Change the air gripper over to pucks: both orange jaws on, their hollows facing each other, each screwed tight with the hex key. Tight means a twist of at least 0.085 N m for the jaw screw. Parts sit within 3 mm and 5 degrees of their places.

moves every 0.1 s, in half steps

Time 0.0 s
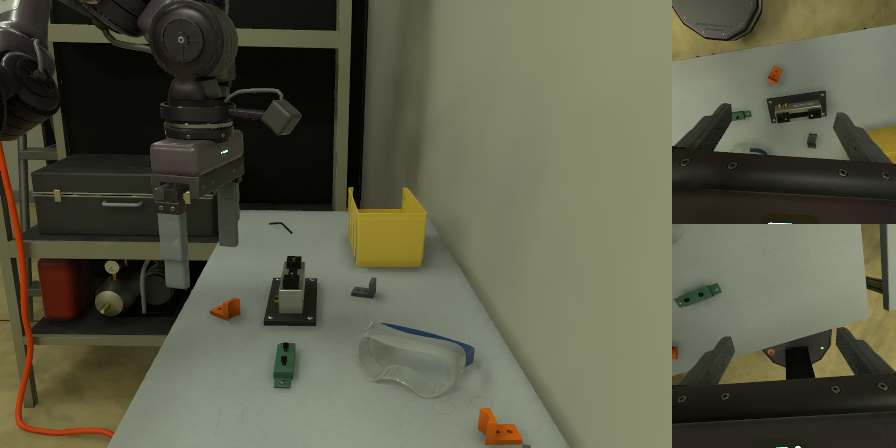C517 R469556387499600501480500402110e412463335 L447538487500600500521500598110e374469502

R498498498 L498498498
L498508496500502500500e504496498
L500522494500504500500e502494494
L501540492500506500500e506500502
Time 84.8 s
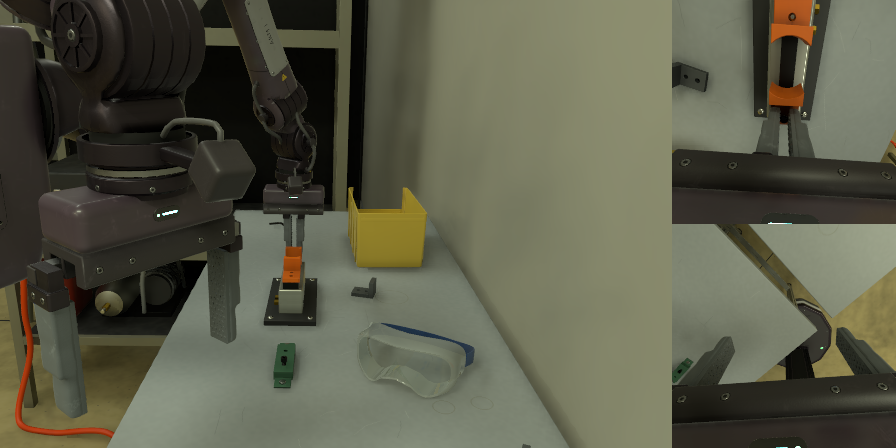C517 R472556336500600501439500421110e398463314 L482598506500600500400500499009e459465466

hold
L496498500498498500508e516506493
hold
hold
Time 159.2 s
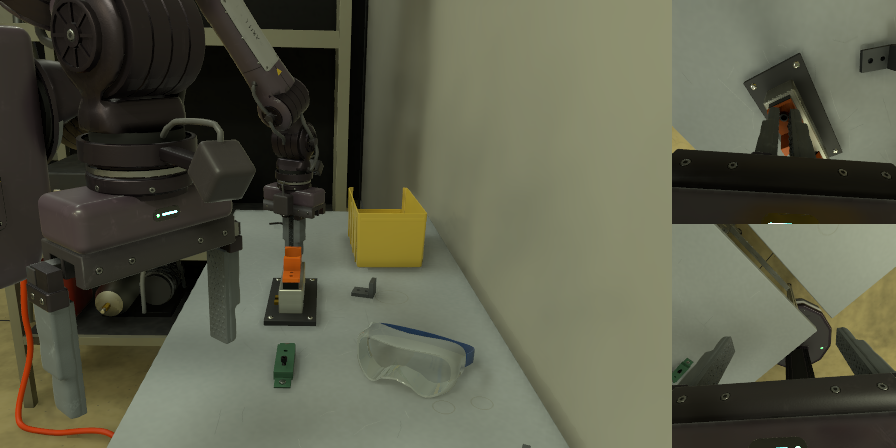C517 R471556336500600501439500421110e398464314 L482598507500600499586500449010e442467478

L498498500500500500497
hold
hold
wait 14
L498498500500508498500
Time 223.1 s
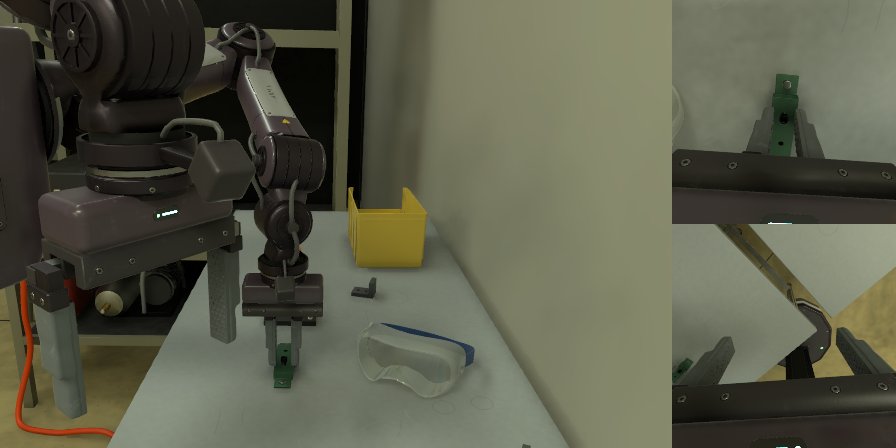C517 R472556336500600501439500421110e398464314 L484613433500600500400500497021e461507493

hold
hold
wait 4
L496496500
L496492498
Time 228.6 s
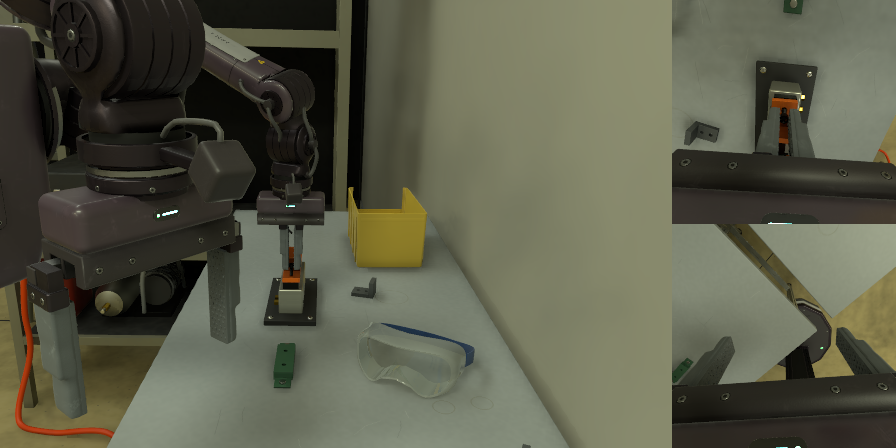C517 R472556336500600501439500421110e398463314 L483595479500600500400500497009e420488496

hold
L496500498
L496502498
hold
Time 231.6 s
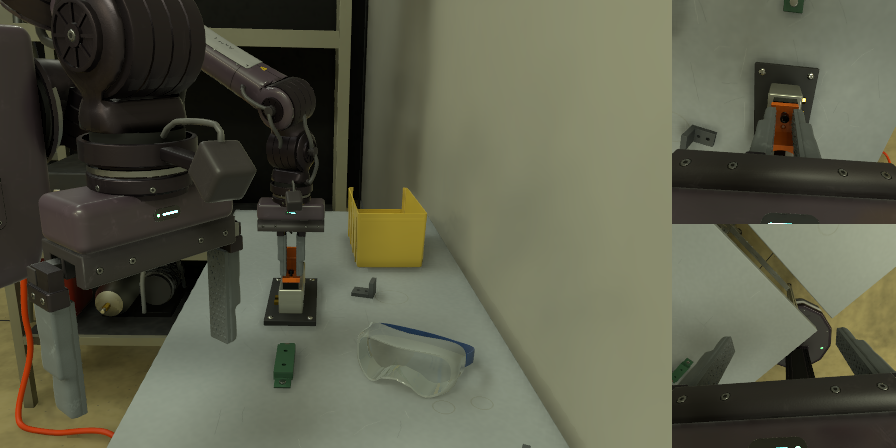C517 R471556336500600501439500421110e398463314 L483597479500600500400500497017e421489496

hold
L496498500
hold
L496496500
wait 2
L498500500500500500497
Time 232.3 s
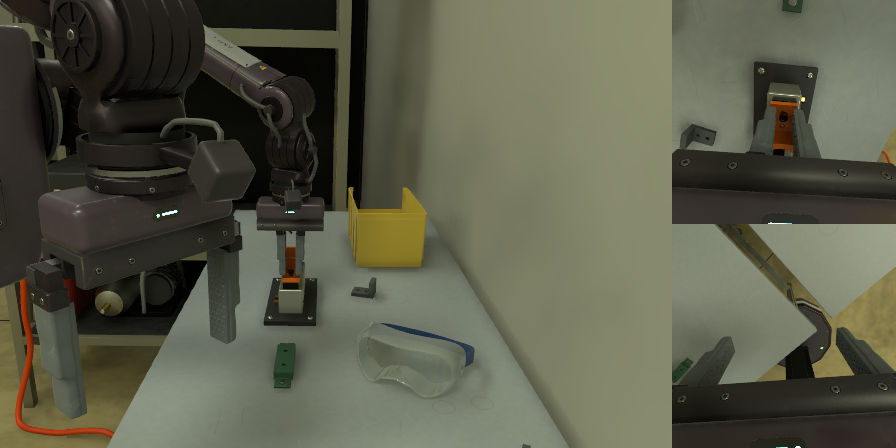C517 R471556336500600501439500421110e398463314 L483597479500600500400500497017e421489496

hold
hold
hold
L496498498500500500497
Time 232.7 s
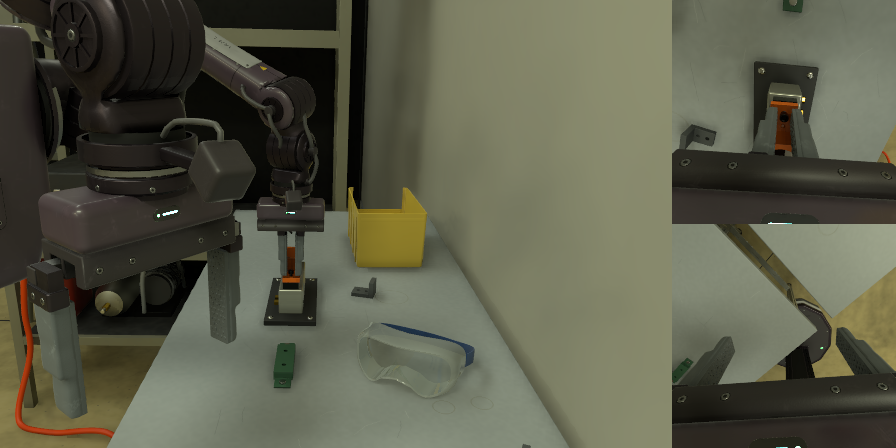C517 R472556336500600501439500421110e398463314 L483597479500600500400500497011e421489496

hold
L498498500500500500497
hold
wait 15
L498498500500500500507
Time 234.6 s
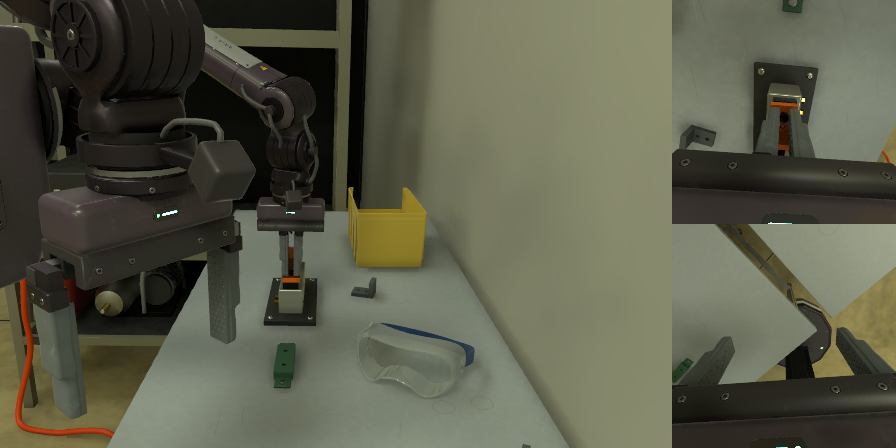C517 R472556336500600501439500421110e398463314 L483597479500600500400500497009e421489496

hold
hold
hold
hold
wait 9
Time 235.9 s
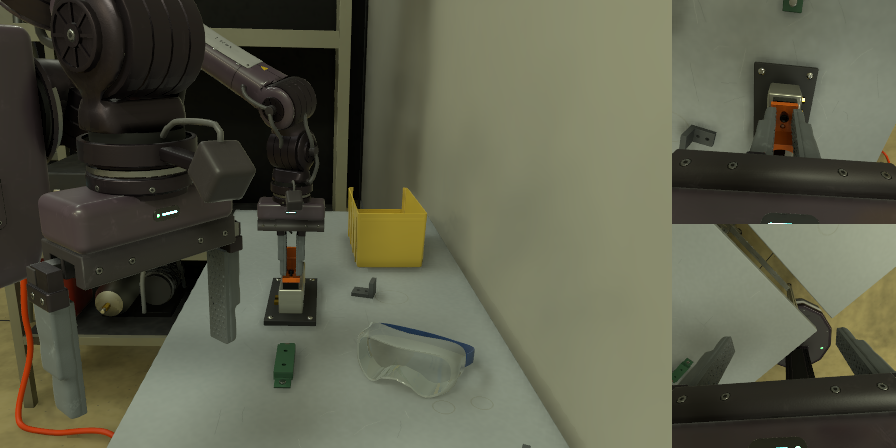C517 R472556336500600501439500421110e398463314 L483597479499600500400499497016e421489496

L496498500500492500500
L496498500500470500500
L498498498500448500500
L498498498500440500500
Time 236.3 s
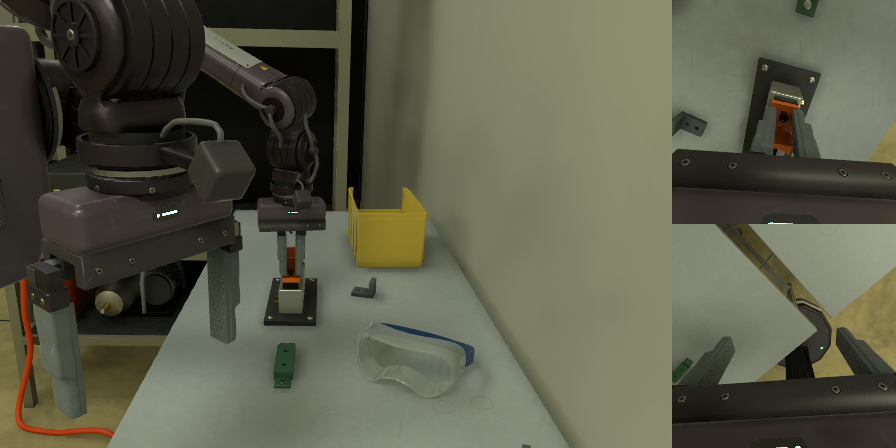C517 R471556336500600501439500421110e398463314 L483597479499600500403499475016e421490496

L498500500500440498500
L496500500500440498500
L496498500500440500500
L498496500500440500500
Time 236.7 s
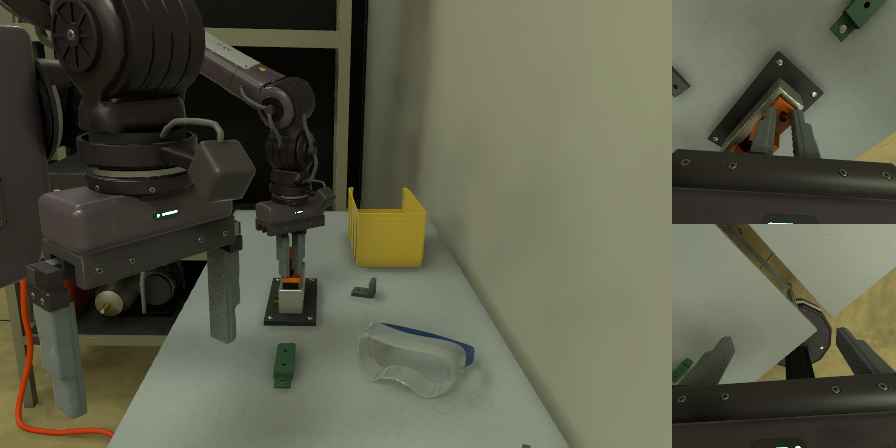C517 R471556336500600501439500421110e398463314 L483597479500600499425499434016e420492497

L500498500500440500500
L498498500500440500500
L498498500500440500500
L498498498500440500500
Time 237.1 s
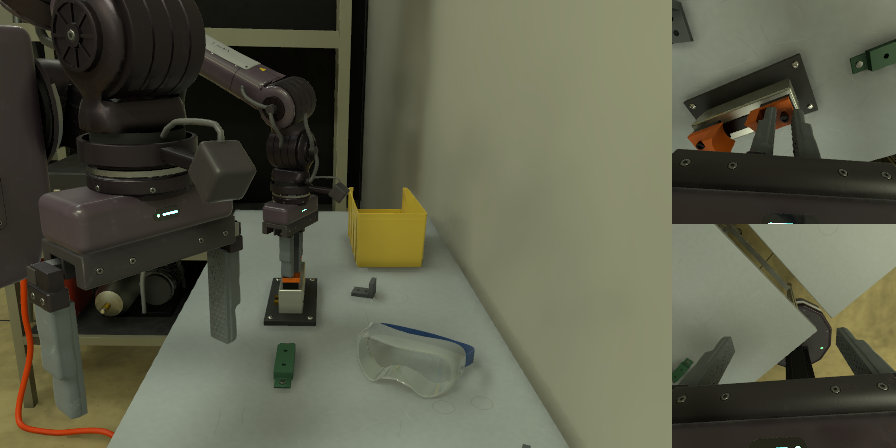C517 R472556336500600501439500421110e398463314 L483597479500600499457499410016e419493498

L498498498500442500500
L496500500500442500500
L496500500500440500500
L496498500502440500500
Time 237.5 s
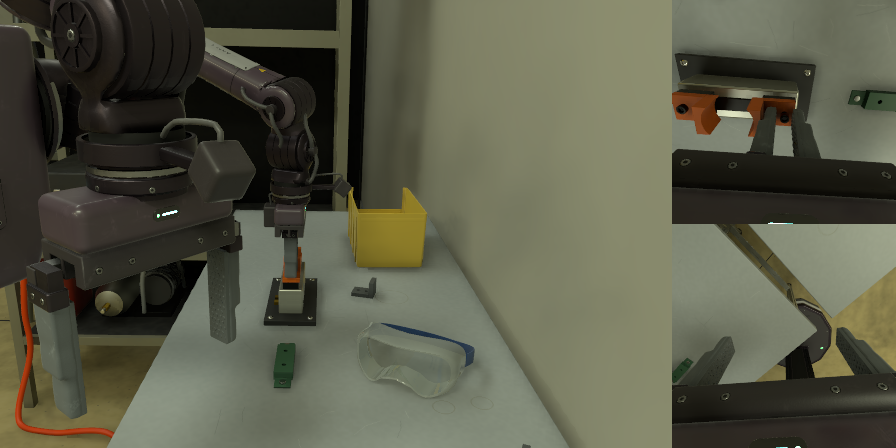C517 R472556336500600501439500421110e398463314 L483597480500600499508499400016e418495498

L498498498502440500500
L498498498500440500500
L498498500500440500500
L498498500500440500500
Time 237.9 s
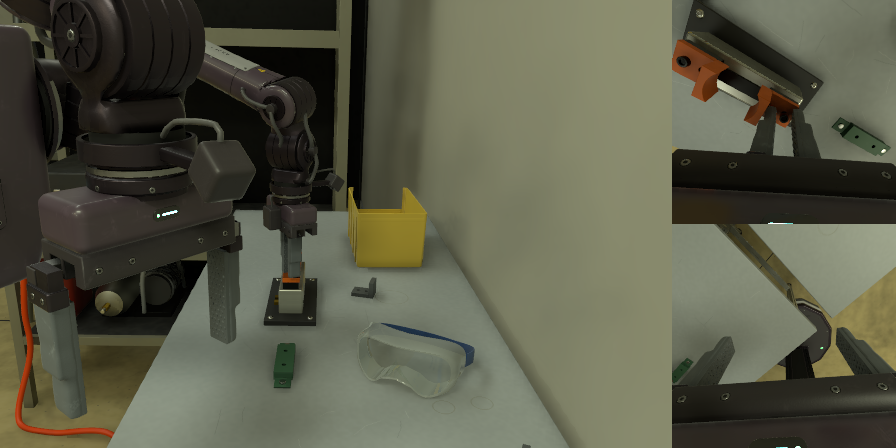C517 R472556336500600501439500421110e398463314 L483597480500600500552500414016e418497499

L498498500500440500500
L498498500500440500500
L498498498500440500500
L496498498500440500500
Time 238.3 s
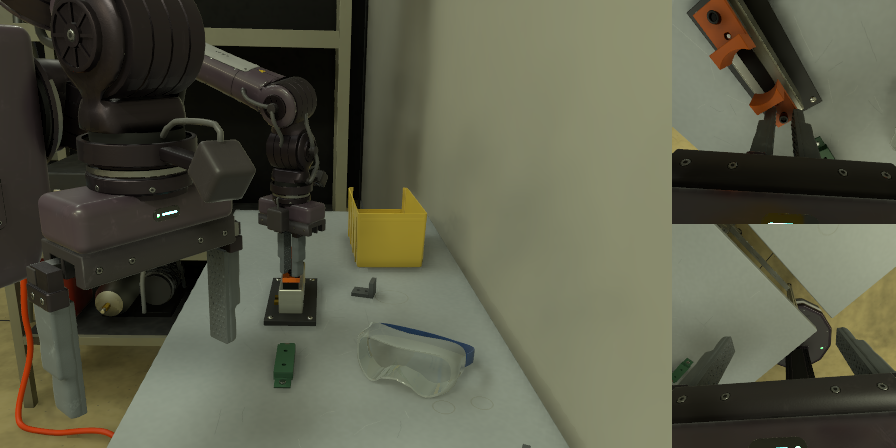C517 R472556336500600501439500421110e398463314 L483597480500600500585500447016e418498499

L496498498500440500500
L498498500500440500500
L498500500500440500500
L498500500500448500500
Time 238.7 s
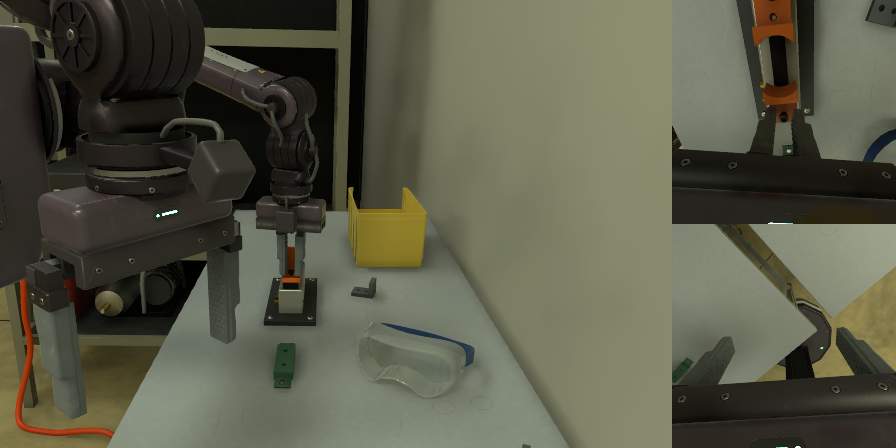C517 R471556336500600501439500421110e398463314 L483597480500600500600500491016e417500500

L498498500500472498500
hold
L496498498500500500500
hold
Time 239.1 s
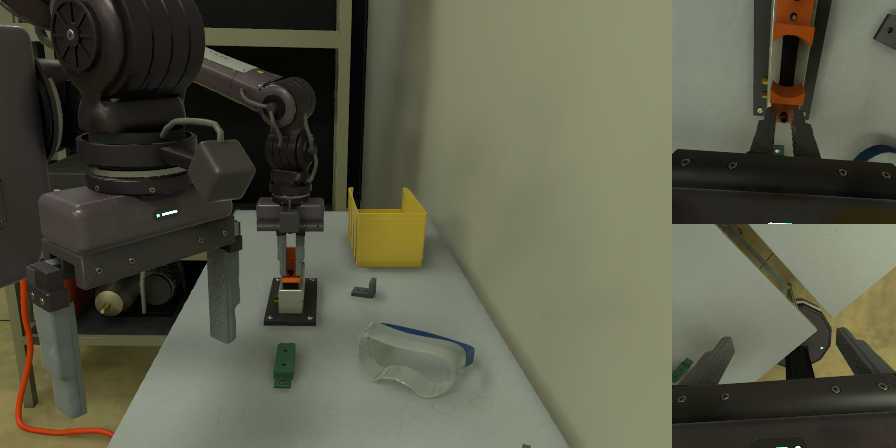C517 R471556336500600501439500421110e398463314 L483597480501600500600500503016e417500500

hold
hold
hold
L498498500500500500497
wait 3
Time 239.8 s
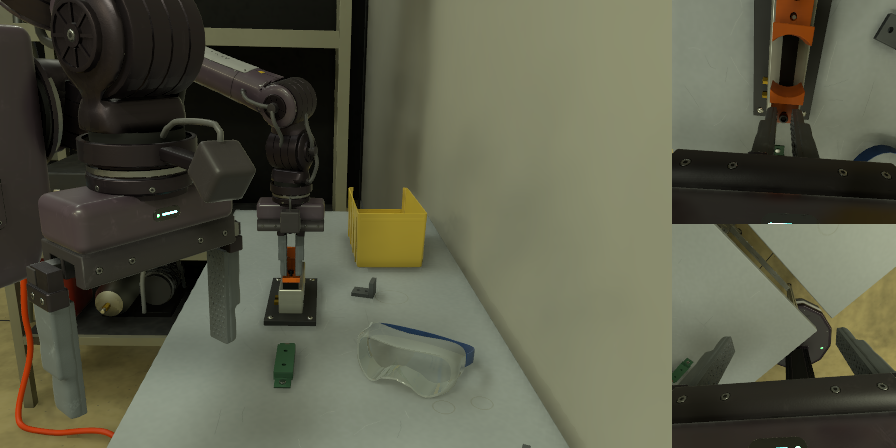C517 R472556336500600501439500421110e398463314 L483597480500600500600500503014e417500500

L496498500500500500497
hold
L498498498500500500497
hold
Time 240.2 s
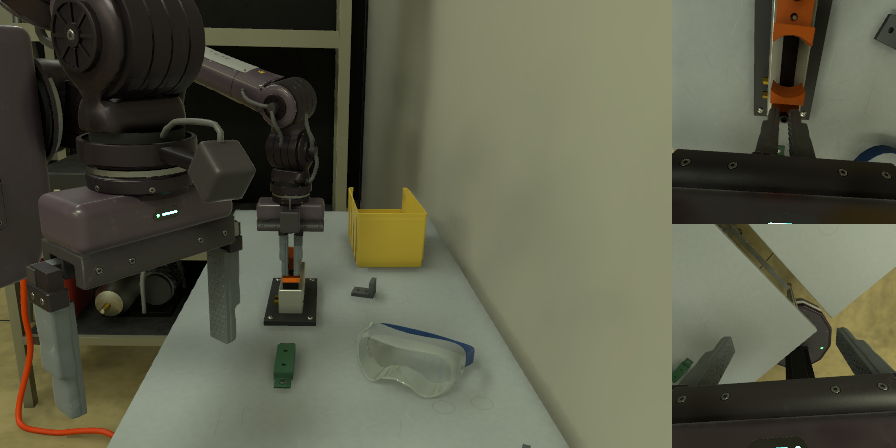C517 R471556336500600501439500421110e398463314 L483597480500600500600500503009e417500500

hold
hold
hold
hold
L498498500
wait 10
L498498498500504498500
L498498500500516498500
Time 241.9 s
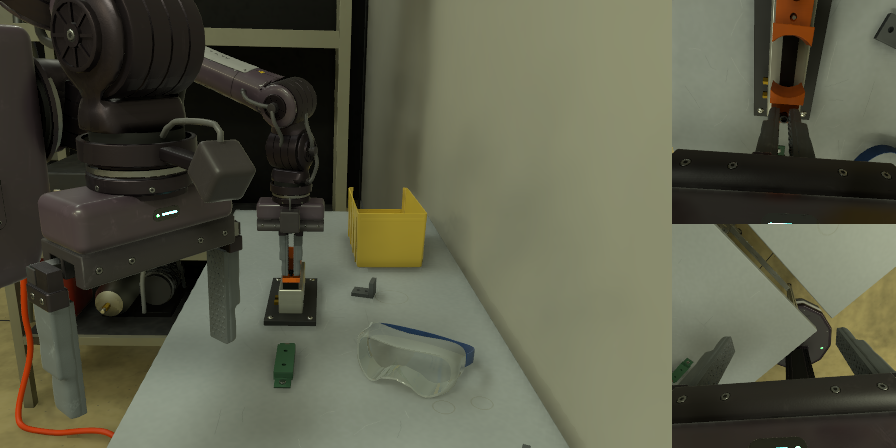C517 R472556336500600501439500421110e398463314 L483597480500600500600500502009e417500500

L498498500500526500500
L498498500502528500500
L498498500500530500500
L498498500500530500500
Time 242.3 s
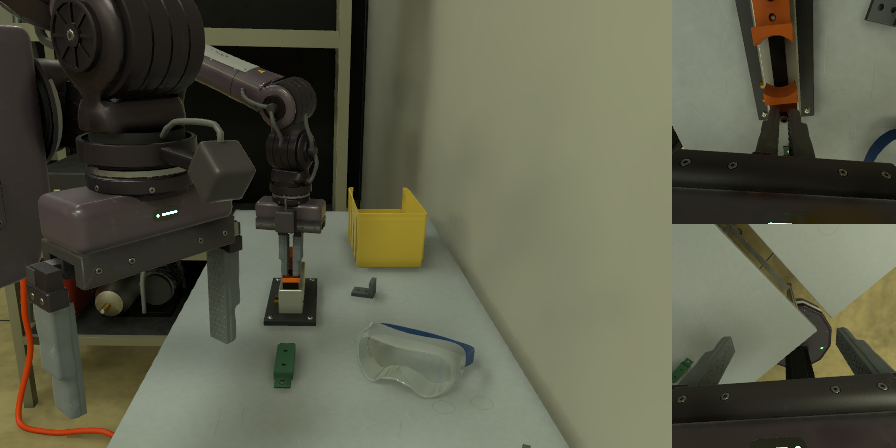C517 R471556336500600501439500421110e398463314 L483597480500600500598500481009e418498499

L498498500500530498500
L498498500500530498500
L498498500500530500500
L496498500500530500500
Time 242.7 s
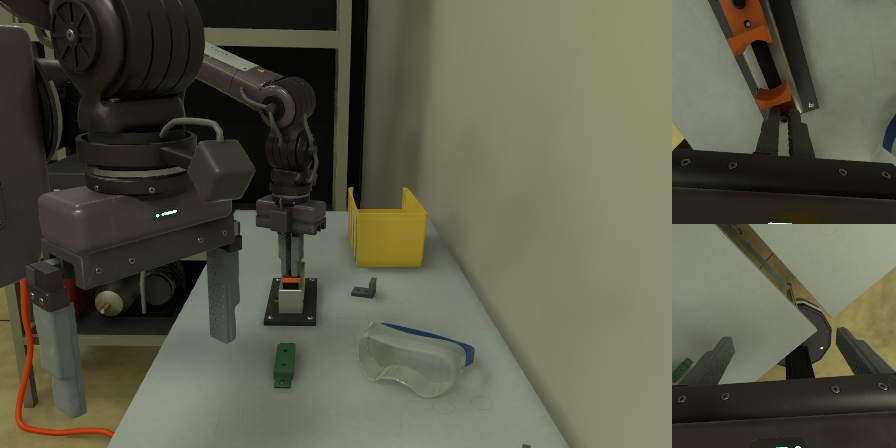C517 R471556336500600501439500421110e398463314 L483597480500600500591500458009e418497499

L496498498500530500500
L496498500500528500500
L496498500500530500500
L496498500500530500500
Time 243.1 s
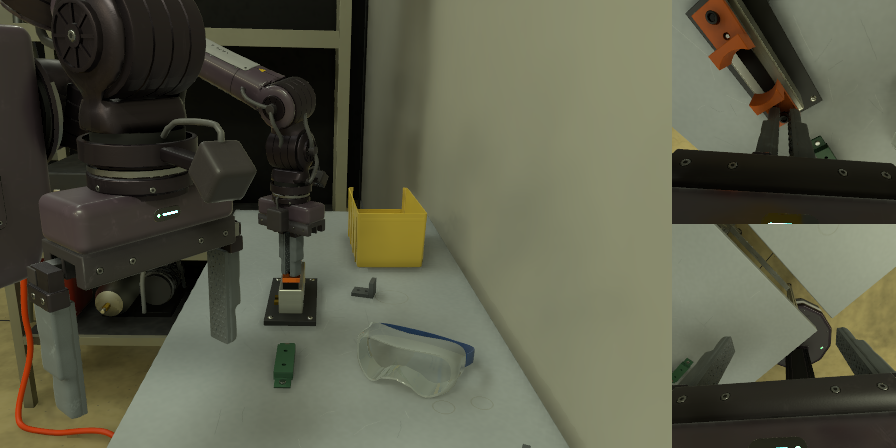C517 R472556336500600501439500421110e398463314 L483597480500600500579500438009e418495498

L496498500500530500500
L496498498500528500500
L496498498500528500500
L496498498500530498500
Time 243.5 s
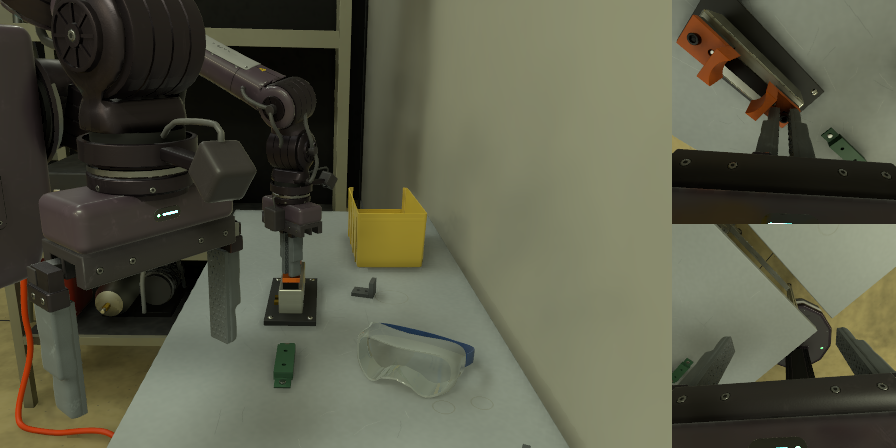C517 R472556336500600501439500421110e398463314 L483597480500600499563500422009e419493498

L498498500500526500500
L498498500500514500500
hold
hold
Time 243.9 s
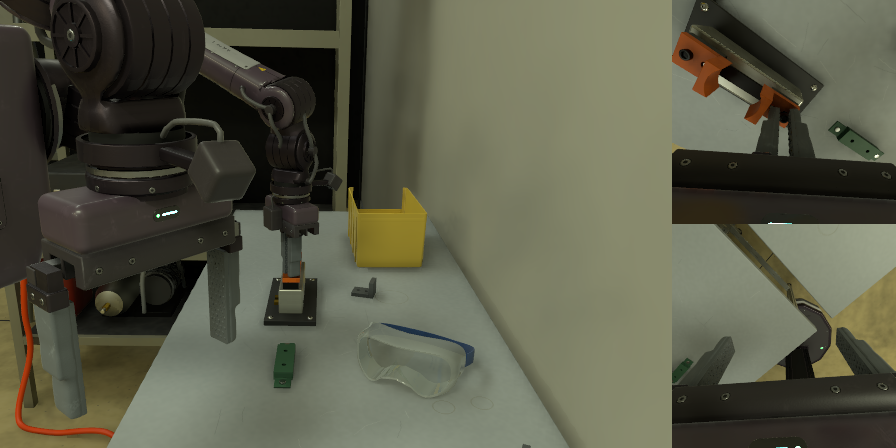C517 R472556336500600501439500421110e398463314 L483597480500600499553499415009e419492497

L498498500500510500500
L498498500500538500500
L498498500500562500500
L498498500500570500500
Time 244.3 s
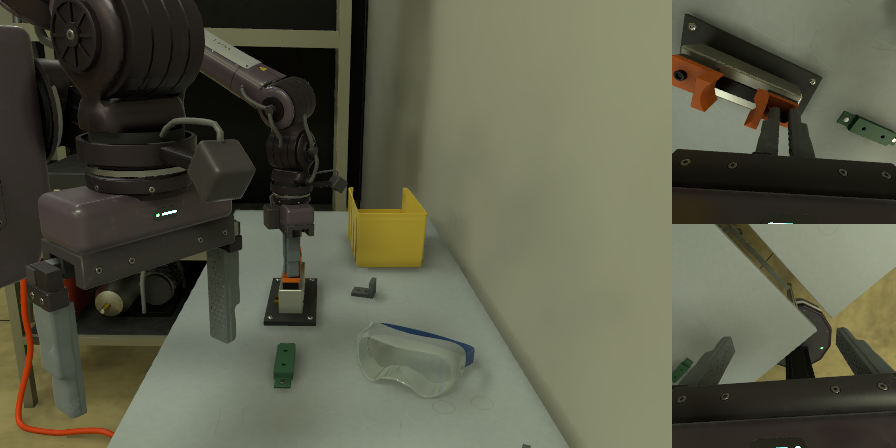C517 R471556336500600501439500421110e398463314 L483597480500600499529499404009e420490496

L496498500500572498500
L496498500500572498500
L496498500500572500500
L496498500500572500500
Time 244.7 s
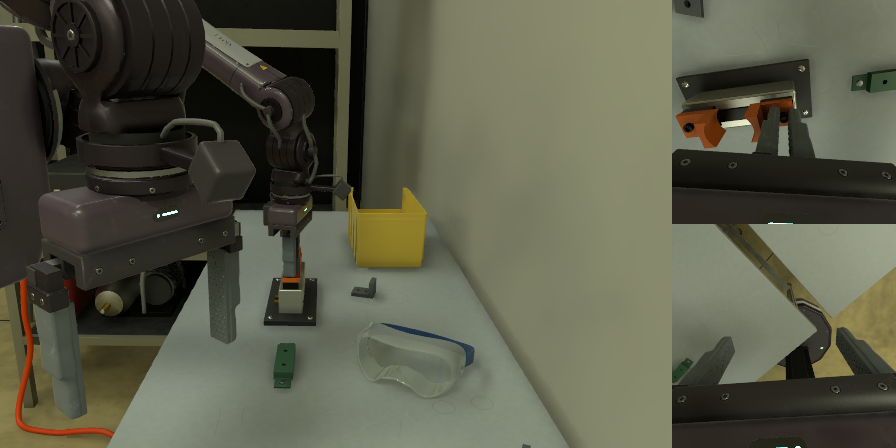C517 R472556336500600501439500421110e398463314 L483597479500600499480499402009e422486494

L496498498502572500500
L496498500502572500500
L496498498500572500500
L498498498500572500500
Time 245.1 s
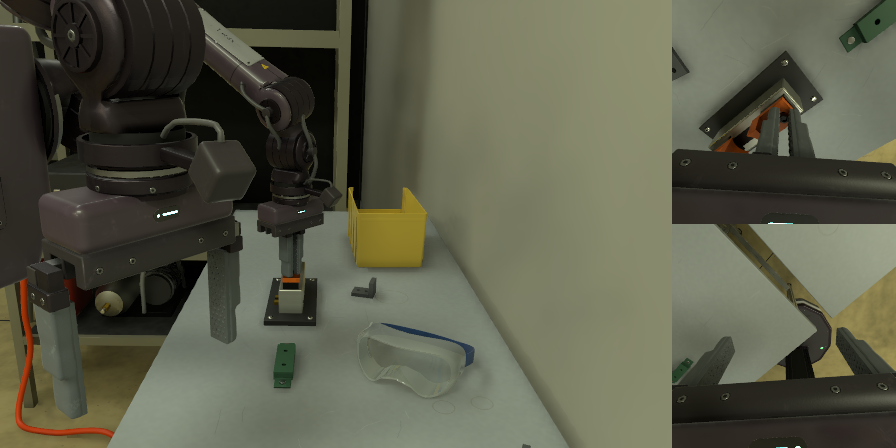C517 R472556336500600501439500421110e398463314 L483597479500600500426500432009e424482492

L498498500500572500500
L498498500500572500500
L498498500500572500500
L496498500500562500500
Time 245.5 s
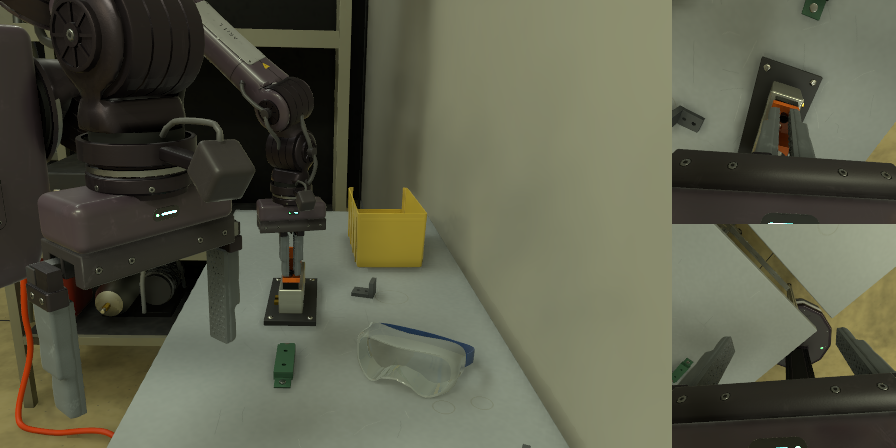C517 R471556336500600501439500421110e398463314 L483597479500600500402500482009e427478489

L498498500500534500500
hold
hold
L498498500500500500508
hold
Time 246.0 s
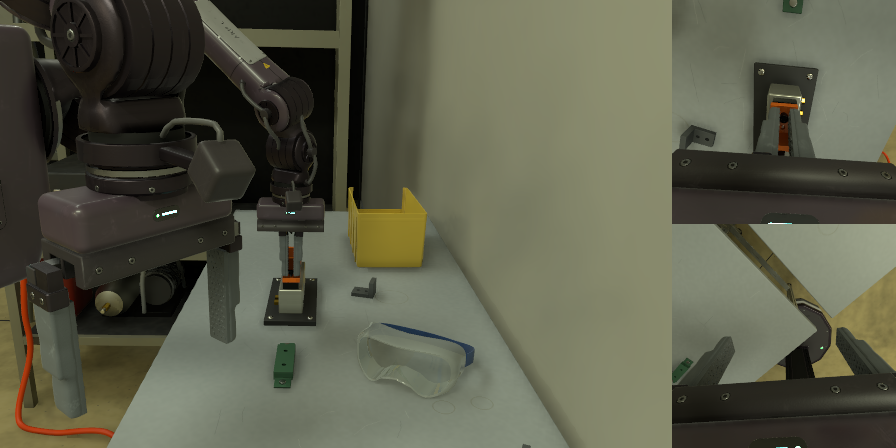C517 R471556336500600501439500421110e398463314 L483597479500600500400500497009e428476489

hold
hold
hold
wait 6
L496498500500492500500
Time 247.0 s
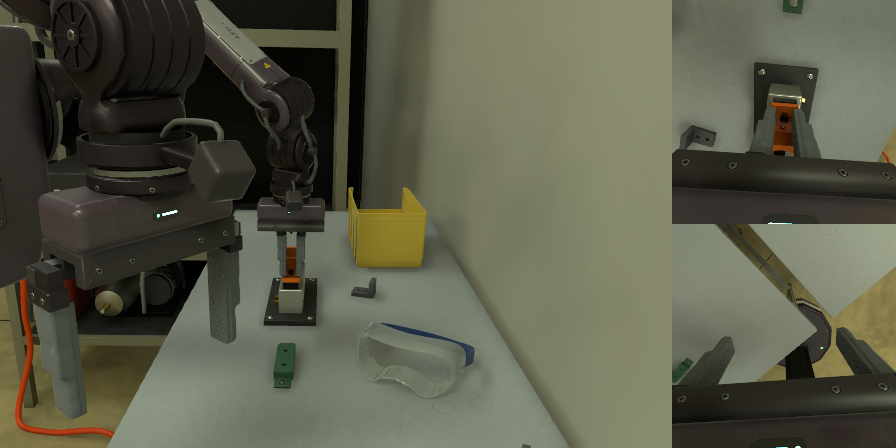C517 R472556336500600501439500421110e398463314 L483597479500600500400500497017e428476489

L496498500500470500500
L496498500500448500500
L498500498500440500500
L498500498500440498500
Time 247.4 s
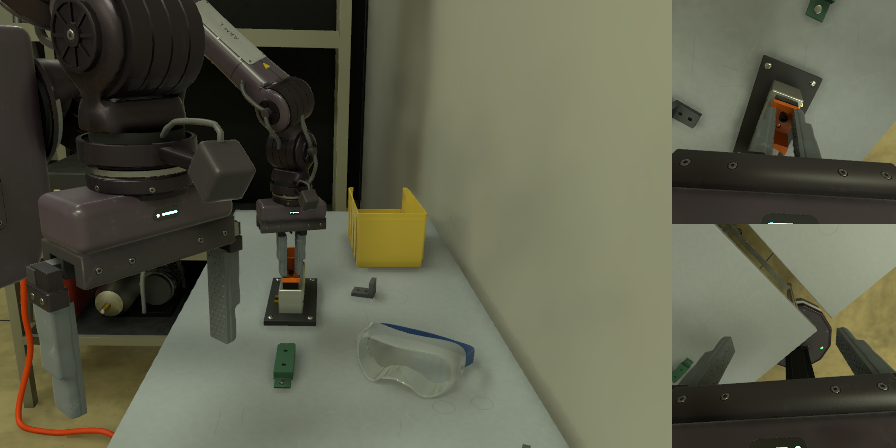C517 R471556336500600501439500421110e398463314 L483597479499600500407499464017e427478490

L498498500500440500500
L496498500500440500500
L498498500500440500500
L496498500500440500500
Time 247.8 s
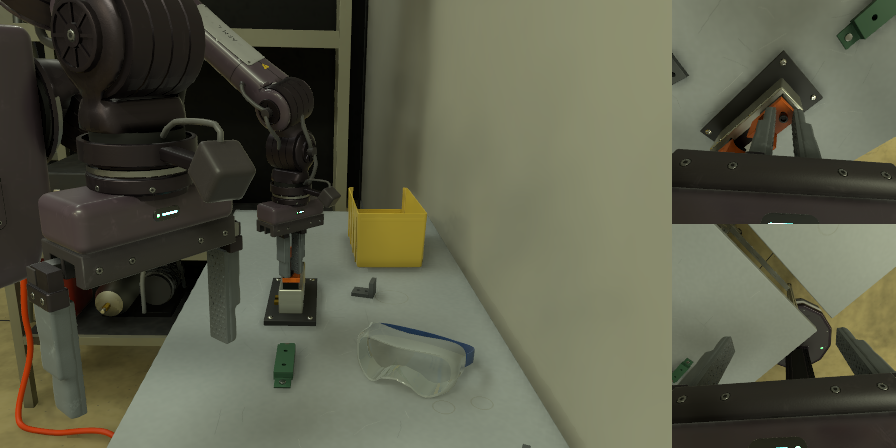C517 R472556336500600501439500421110e398463314 L483597479500600499429499430017e425480491

L498498498500440500500
L498498498502440500500
L498498500502440500500
L498498500500442500500
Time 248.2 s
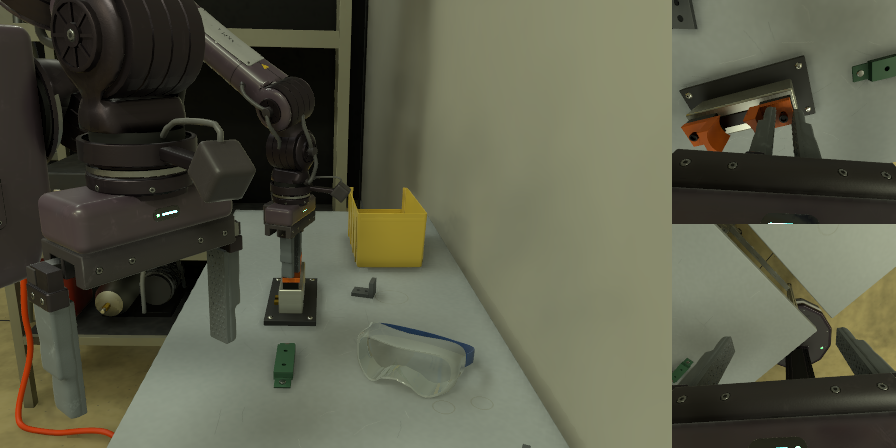C517 R472556336500600501439500421110e398463314 L483597479500600500474500404017e424482493

L496498500500442500500
L496500498500440498500
L498498498500440498500
L498498500500440500500
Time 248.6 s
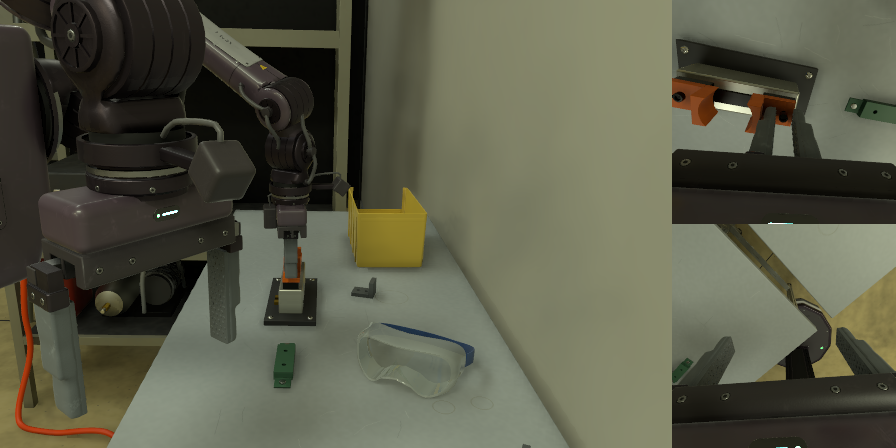C517 R471556336500600501439500421110e398463314 L483597479500600500519500402017e422484494

L498498502500440500500
L498498500500440500500
L498498500500440500500
L498500500500440500500
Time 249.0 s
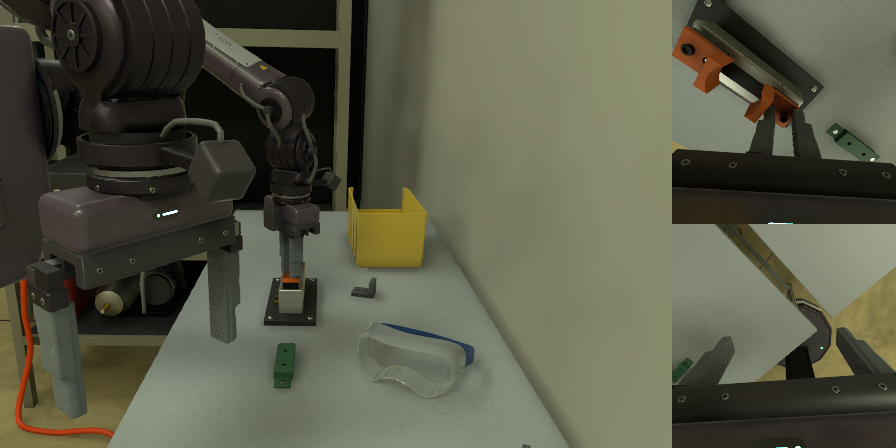C517 R472556336500600501439500421110e398463314 L483597480500600500557500418017e422487495

L498500500500440500500
L498498498500440500500
L496498498500440500500
L496498500500440500500
